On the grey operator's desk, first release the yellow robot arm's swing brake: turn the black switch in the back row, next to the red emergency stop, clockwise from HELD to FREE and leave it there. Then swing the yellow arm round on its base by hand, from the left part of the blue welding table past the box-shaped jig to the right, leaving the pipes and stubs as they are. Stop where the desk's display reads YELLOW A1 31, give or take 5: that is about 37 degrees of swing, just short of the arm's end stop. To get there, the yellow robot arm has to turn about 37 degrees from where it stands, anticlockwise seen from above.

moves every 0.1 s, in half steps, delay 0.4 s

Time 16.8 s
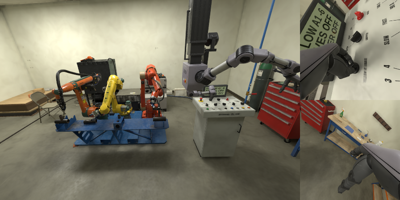C523 R756590471500600500600500497096t515488623i526605624m505606625r484606622l460602603e654520467 L724698689480597515422494438009t514462624i522434625m505442625r488459557l473462553e633657657

L500498500500508500500
L500498500500512500500
L500498500499514502500
L500498500499516502500t507461477r500499500l500499500
L500498500499518502500
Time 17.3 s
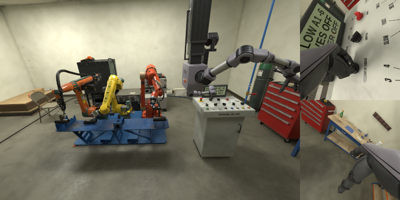C523 R756590471500600500600500497096t515488623i526605624m505606625r484606622l460602603e654520468 L724698689480597516420493440009t515462624i522434625m505442625r488458556l472461551e633657658

L500498500499520502500
L500498500499522502500
L500498500500524500500
L500498500500526500500
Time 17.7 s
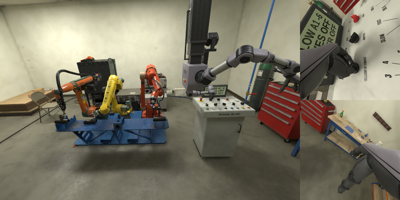C523 R756590471500600500600500497096t515488623i526605624m505606625r484606622l460602603e654520467 L724698689482597518414494449009t515462624i522434625m505442625r488458556l472460551e630657660

L500498500499526502500
L500498500499528502500
L500498500500528500500
L498498499500528500500
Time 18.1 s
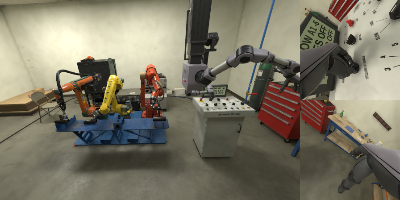C523 R756590471500600500600500497096t515488623i526605624m505606625r484606622l460602603e654520467 L724698689486597521407494464009t515462624i522434625m505442625r488457556l472460551e627656664

L498498499499530502500
L498498499499530502500
L498498499499530502500
L498498499500530500500
